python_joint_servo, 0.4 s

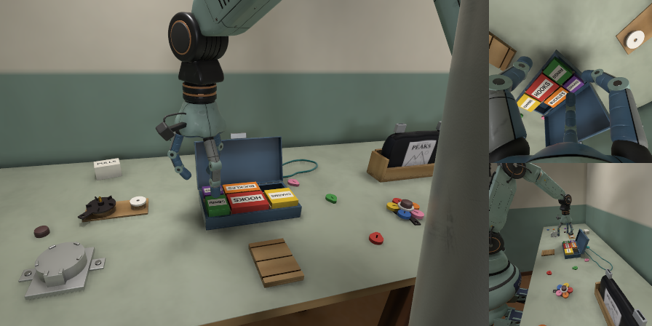R joints -28 15 100 -6 55 21, 411 215 108, 0 1 -100, 99 17 0, 69, tips 0 -71 147, 24 14 147, -25 14 147. Torso joints 155. Base. Camera -96 310 386, 84 -31 -44, -33 -94 4
arm.servo_j([-0.482, 0.257, 1.744, -0.107, 0.964, 0.367])
arm.gripper.move(0.069)
arm.move_thumb(0.000, -0.071, 0.147)
arm.move_index(0.024, 0.014, 0.147)
arm.move_middle(-0.025, 0.014, 0.147)
torso.move(0.155)
base.move(0.000, 0.000, 0.000)

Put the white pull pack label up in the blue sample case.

arm.servo_j([-0.484, 0.258, 1.742, -0.108, 0.965, 0.370])
arm.move_index(0.025, 0.015, 0.147)
arm.move_middle(-0.024, 0.015, 0.147)
base.move(0.004, 0.030, 0.000)
